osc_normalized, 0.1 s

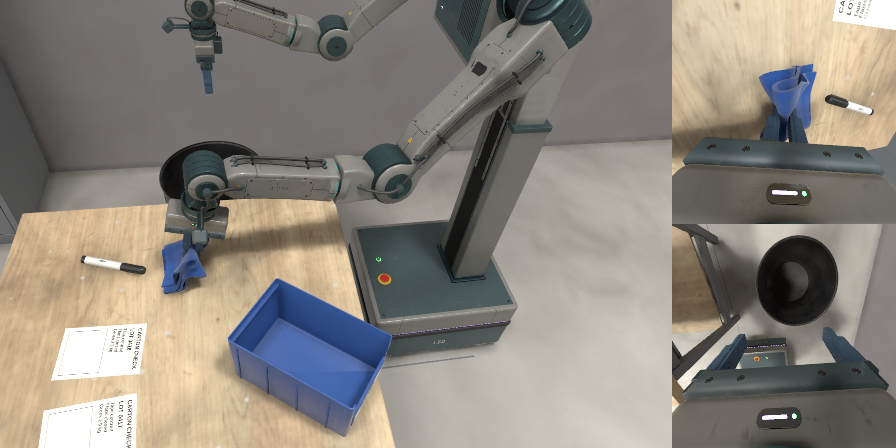R 724 -241 902, 0 0 -100, 0 -100 0, 110. L 764 362 864, 23 -2 -97, 97 -8 23, 11. Camera 647 1048 1660, -17 -67 -73, -98 17 8

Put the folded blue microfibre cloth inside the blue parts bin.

[0.000, 0.000, 0.000, 0.000, 0.000, 0.000, -1.00, -0.002, 0.003, 0.009, 0.001, -0.004, 0.001, 0.90]
